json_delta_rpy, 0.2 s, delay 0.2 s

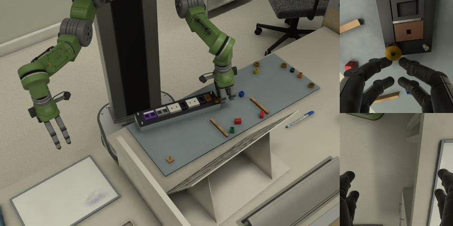R 407 -428 92, 0 0 -100, 97 25 0, 126, tips 18 -74 147, 18 74 147, -18 74 147, -18 -74 147. L 465 211 64, 1 14 -99, -99 16 1, 9, tips 18 11 146, 18 -14 147, -18 -10 146, -18 10 146. Base. Camera 1370 -361 1129, -63 24 -74, 37 93 -2

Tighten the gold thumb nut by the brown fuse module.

{"left": {"position": {"x": 0.0, "y": -0.4, "z": 0.5}, "grip": 0.20, "thumb": {"thumb_x": 0.0, "thumb_y": 7.3, "thumb_z": 0.0}, "index": {"index_x": 0.0, "index_y": -8.5, "index_z": -0.3}, "middle": {"middle_x": 0.0, "middle_y": -7.8, "middle_z": -0.1}, "ring": {"ring_x": 0.0, "ring_y": 7.6, "ring_z": -0.1}}}
